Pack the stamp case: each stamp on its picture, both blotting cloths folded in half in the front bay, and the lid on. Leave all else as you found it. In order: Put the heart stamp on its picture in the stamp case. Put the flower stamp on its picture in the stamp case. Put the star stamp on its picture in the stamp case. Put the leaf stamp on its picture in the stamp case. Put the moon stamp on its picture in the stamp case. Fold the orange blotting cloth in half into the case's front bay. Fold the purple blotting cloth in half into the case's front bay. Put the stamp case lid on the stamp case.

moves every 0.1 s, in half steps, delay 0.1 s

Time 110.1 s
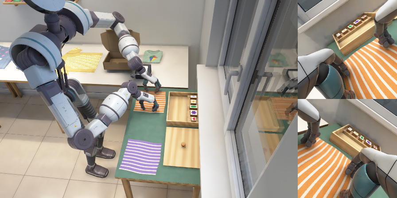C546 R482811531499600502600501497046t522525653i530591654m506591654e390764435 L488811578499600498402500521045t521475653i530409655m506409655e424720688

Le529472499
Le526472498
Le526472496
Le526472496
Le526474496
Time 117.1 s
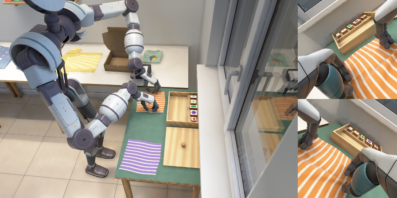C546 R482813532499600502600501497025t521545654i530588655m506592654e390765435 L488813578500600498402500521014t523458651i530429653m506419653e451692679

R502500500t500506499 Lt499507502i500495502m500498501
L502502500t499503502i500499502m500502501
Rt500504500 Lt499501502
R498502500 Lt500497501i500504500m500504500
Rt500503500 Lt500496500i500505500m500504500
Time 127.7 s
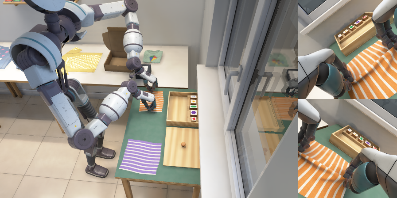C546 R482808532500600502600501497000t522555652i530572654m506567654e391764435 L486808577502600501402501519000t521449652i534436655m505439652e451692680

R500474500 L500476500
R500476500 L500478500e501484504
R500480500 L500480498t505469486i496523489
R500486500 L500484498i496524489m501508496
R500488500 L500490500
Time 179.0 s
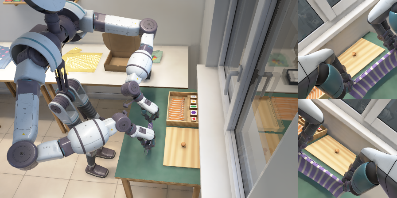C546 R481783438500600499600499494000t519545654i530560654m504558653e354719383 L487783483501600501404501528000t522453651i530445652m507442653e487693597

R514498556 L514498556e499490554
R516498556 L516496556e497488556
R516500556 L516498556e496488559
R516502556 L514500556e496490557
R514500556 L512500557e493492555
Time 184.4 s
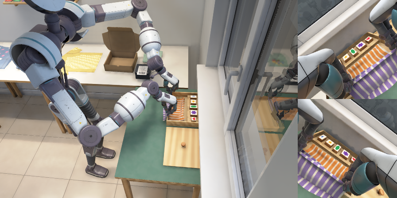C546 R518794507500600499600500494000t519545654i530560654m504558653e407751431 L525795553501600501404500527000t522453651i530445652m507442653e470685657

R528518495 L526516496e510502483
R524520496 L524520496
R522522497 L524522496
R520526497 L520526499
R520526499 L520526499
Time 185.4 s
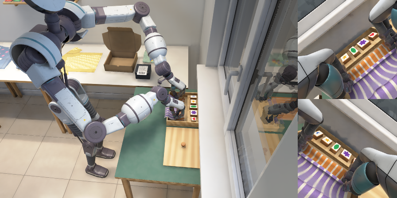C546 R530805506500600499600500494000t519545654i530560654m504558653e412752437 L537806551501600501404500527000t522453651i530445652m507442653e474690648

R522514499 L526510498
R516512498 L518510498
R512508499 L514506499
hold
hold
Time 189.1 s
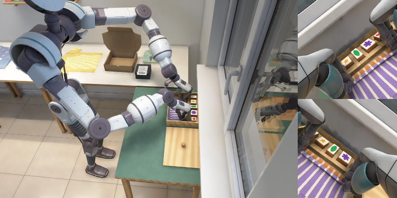C546 R539809505500600499600499494000t519545654i530560654m504558653e417751442 L547809550501600501404501527000t522453651i530445652m507442653e477692643

hold
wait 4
R500498500 L500496500
R498494500 L500492500
R498488500 L500486500
R498486500 L498484500e502484500
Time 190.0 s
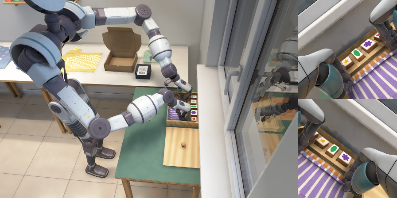C546 R539808505501600499600499494000t519545654i530560654m504558653e417750441 L547808550501600501404501527000t522453651i530445652m507442653e476691643

R498484500 L498482500e502482501
R498482500 L498480499
R498484500e506492492 L496484501
R500482500 L498480500
R500480500 L500478500
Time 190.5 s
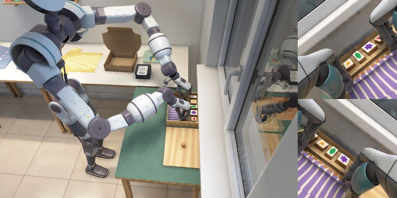C546 R539804505501600499600499494000t519545654i530560654m504558653e417749440 L546804550501600501404501527000t522453651i530445652m507442653e477688645

R498486500 L498482500500498502500
R498488500 L500488500
R500490500 L502490500
hold
hold
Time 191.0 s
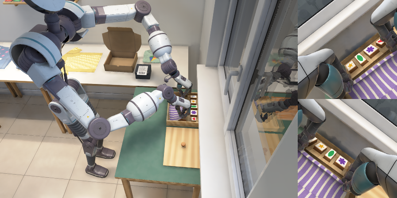C546 R539801505501600499600499494000t519545654i530560654m504558653e418748439 L546800550500600501403500526000t522453651i530445652m507442653e477686645

hold
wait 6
R494496501 L496496501
R490494502 L490492502
R484490502 L484486502500502498500
R480488503 L480482501
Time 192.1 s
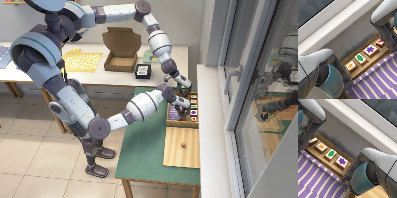C546 R537800505501600499600499495000t519545654i530560654m504558653e417748438 L545799550501600501403500526000t522453651i530445652m507442653e476685647

R476486504 L476480502
R476484504500502500500 L474478502e496484516
R474486504 L472482505e494484516
R472486505 L470484503
R473484507 L468486504
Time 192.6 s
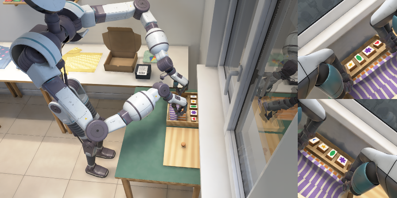C546 R531796506501600499600499494000t519545654i530560654m504558653e414749436 L539794551502600501404501527000t522453651i530445652m507442653e474683651

R470488505 L467488506
R468492504 L466488504
R470492503e488498484 L466488504
R472494503 L470490503
R476492504 L472494503
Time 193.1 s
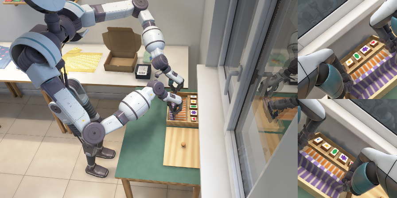C546 R524793507501600499600499494000t519545654i530560654m504558653e410750432 L530791552502600501404501527000t522453651i530445652m507442653e471682656

R480496503 L476498502
R488498501 L484498502e499494504
R494498500 L492498502
hold
hold
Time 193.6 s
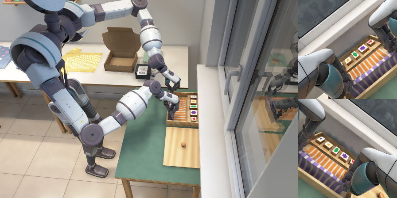C546 R520792508501600499600499494000t519545654i530560654m504558653e409750431 L526790552501600501404501527000t522453651i530445652m507442653e471681658

hold
hold
hold
hold
hold
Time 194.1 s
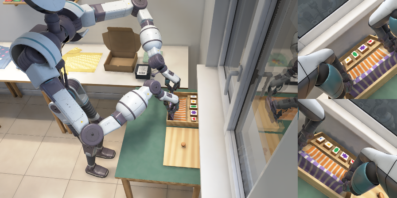C546 R520792508501600499600499494000t519545654i530560654m504558653e409750431 L526790552501600501404501527000t522453651i530445652m507442653e471681658

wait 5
R500504500 L500504500
R500508500 L500510500
R500512498498500500500 L500516500
R501514498 L502518500
R506514499 L508518500
R510514500 L512518499
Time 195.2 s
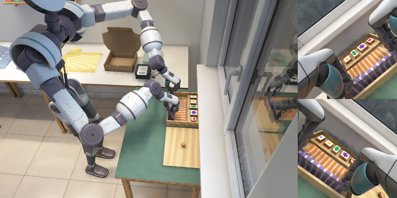C546 R520795508500600498600500494000t519545654i530560654m504558653e408751432 L526794552501600501404501527000t522453651i530445652m507442653e471684657

R518508498 L518512498
R521506495 L522508499
R522506497 L524506498
R518508498 L524508498e509496485
R516510498 L522512497e510498483
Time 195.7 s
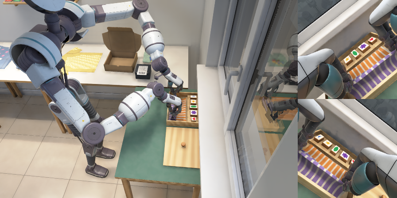C546 R525797507500600498600500494000t519545654i530560654m504558653e411751434 L532796552501600501404500527000t522453651i530445652m507442653e472684654

R517512496 L522512497e509502485
R516516496 L518516498e507508488
R516514498 L520516497e505510488
R516514498 L518516498
R514514499 L516518498
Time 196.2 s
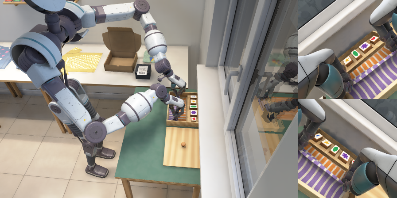C546 R529800506500600498600500494000t519545654i530560654m504558653e413751436 L537800551501600501404501527000t522453651i530445652m507442653e474686650

R510518500 L513524501
R510518500 L513522501
R510518498 L512518499
R508518498 L510516498
R504514499 L506514499
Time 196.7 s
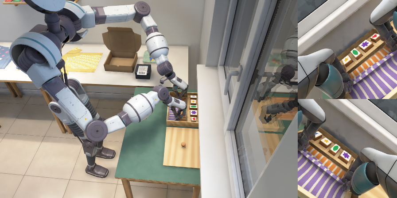C546 R532805506500600498600500494000t519545654i530560654m504558653e413752438 L540805551501600501404501527000t522453651i530445652m507442653e475689648

R504510499 L504510499500502500500
hold
hold
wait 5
R502500500 L502502500
R504502499t505531488i499487494m502497498 L504502499502498500500t502482493i499509495m500503497
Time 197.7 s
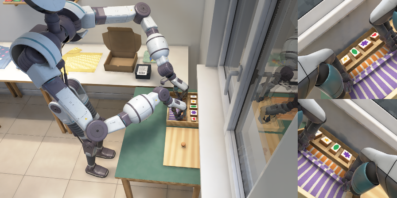C546 R532806506500600498600499494000t519545654i530560654m504558653e413752439 L540806551501600501404501528000t522452651i530445652m507442653e475690647

R508502498t503511495i499503499m501508500 L506504500t500497499i500493500m499491500
R510502498t502495499i499515501m500516501 L508502500t499508502i500484502m499486501
R510500498502498500500t502491499i499517500m501515500 L508502498t499512503i498480502m500484501
R506502500t502487500i499515499m502516501 L506500499t500512503i500484502m500486502
R504500499500500500500t500494500i499507500m501507501 Lt500505501i499491501m500493501
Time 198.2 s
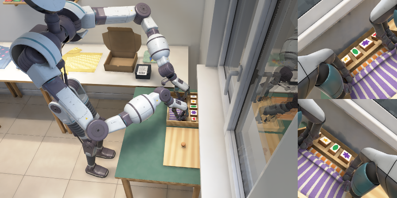C546 R534807506501600499600499494014t521541653i530575655m505574653e414751439 L542807550501600502404500527013t521460653i531427654m506426654e476690646

Ri500501500m500502501e503494497
L500500500
hold
Ri500499500
R502502501500500498500 L502500500499498496500
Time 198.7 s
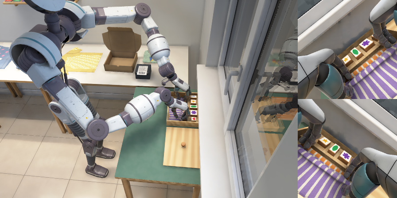C546 R535807506500600499600500494021t521537653i530579654m506579655e415751439 L542807550501600502404500527021t521463653i530422655m506421655e476691645

R504500501499500494500 L503500497499498494500
R507502502500500490500 L501502498498500490500
R509502502499500486500 L501500496497502486500e495512505
R510502500498500484500 L503502497498500484500
R510500500498500482500 L507500494498500482500
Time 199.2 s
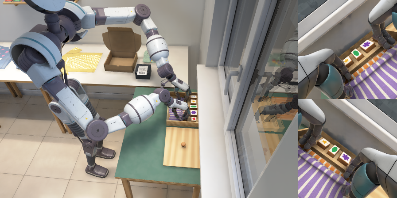C546 R537807506508600498599492494021t521537653i530578654m506579655e413753439 L543807550509600500404508526021t521463653i530422655m506421655e475693647

R512500499498500482500 L507502496498500482500
R512502499498500482500 L506502499498500482500
R512502499497500480500 L510502498498500482500
R510502500497500480500 L510504498498500482500
R510502498498500482500 L510502498498500482500
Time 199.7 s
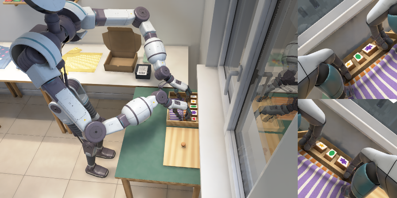C546 R540807506524597495597476495021t521537653i530578654m506579655e409756440 L546807549524597499406523526021t521463653i530422655m506421655e472700648

R510500498498500484500 L508502500498500484500
R508502498499500488500 L508502500497500488500
R506502500500500492500 L506504500498500490500
hold
R502500500500500498500
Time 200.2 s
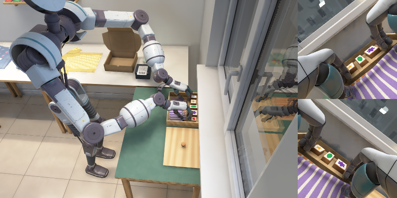C546 R543807505534594495594466495021t521537653i530578654m506579655e406758441 L549807548535594497410534525021t521463653i530422655m506421655e470704649

L500500500
hold
R498500500
R498496500 L500494500
R498490500e502494491 L500488500e504486501
R498480500e505490488 L498478500
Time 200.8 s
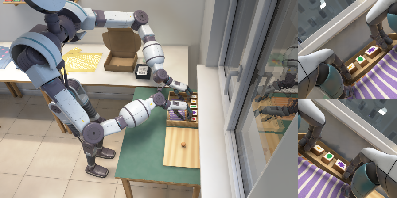C546 R543807505534594494594466495021t521537653i530578654m506579655e406758440 L549807548535594497410535525021t521463653i530422655m506421655e471703649

R496474499500500502500 L496474501501500504500
R496474501502500510500 L496474501503500512500
R496476501502500518500 L496476501502500518500
R499478502503500522500 L496478501503500522500
R498484500502500524500 L496482501504500524500
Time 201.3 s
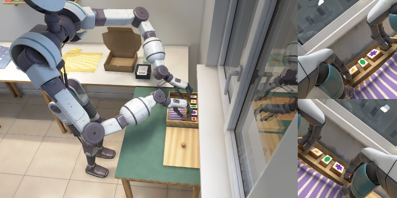C546 R541801505527596495596473494021t521537653i530578654m506579655e410754438 L547801549527596498407527526021t521463653i530422655m506421655e472696650

R498486499502500524500 L496484501502502524500
R497488497504500524500 L498484500502502524500e514456488
R497492495503500522500 L499490502503500522500e515458484
R497494497503500520500 L498492500503500520500
R498498499502500516500 L497498503504500516500
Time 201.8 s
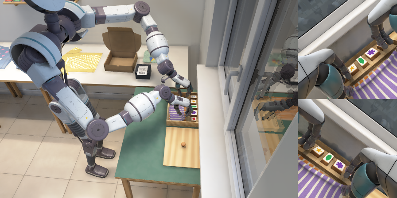C546 R540798505508600498600492494021t521537653i530578654m506579655e417748439 L546798549508600500404508527021t521463653i530422655m506421655e475686647

R498500500501500512500 L499498502503500512500
hold
L500498500
hold
hold
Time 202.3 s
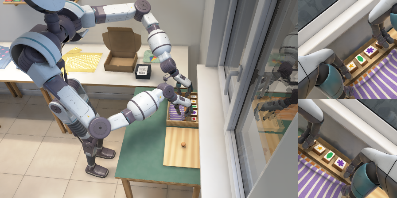C546 R539798505501600499600499494021t521537653i530578654m506579655e418747439 L545798550501600502404500527021t521463653i530422655m506421655e476684646

hold
R500500500
R498500492t500496500i500505500m500504500 L497498505t500503500i500497500m500497500
R499496480t500493500i500508500m500508500 L489492513t500506500i500494500m500494500
R497494464t500490500i500511500m500510500 L480484526498502500500t500509500i500491500m500491500
R491492449t500490500i500510500m500510500e485490463 L472478536498504500500t500511500i500489500m500490500
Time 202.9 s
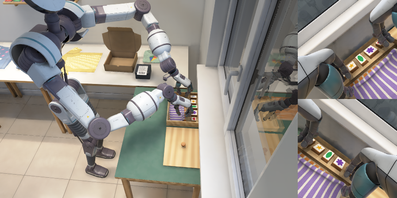C546 R539798502501600499600499494031t521532653i530584654m506584655e417747437 L544796551501600502404501527029t521467653i530417655m506417655e475684650

R488496435502502501500e478488452 L464476546499504502500m500492500e472478554
R490496426 L457476550499504502500e465476560
R492496419 L452474555499506502500e459476566
R492498418 L450476558498508500500e455478569
R490506418 L449480560499508502500
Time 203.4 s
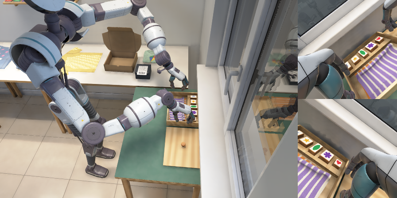C546 R537796485501600500600499493048t521524653i530592654m506592655e411743425 L534790563501600500405501531048t521476653i530408655m506408655e465678666

R492508419 L451482560500506502500
R496506417 L454476557500506502500
R494514419 L452482555500506502500
R492522426 L454486555500506502500e446486555
R494520434 L457488552500506500500e446486548
